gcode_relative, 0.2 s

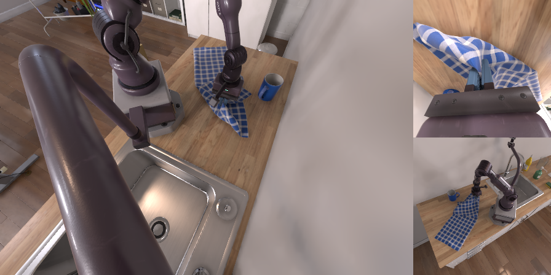R 271 -90 80, -6 3 -100, -78 63 6, 4. Camera 90 -421 506, 14 42 -90, 95 -31 0

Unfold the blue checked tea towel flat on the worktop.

G91 G1 X-29.3 Y-8.5 Z7.1 A0.3 B2.7 C-7.3 S7.0
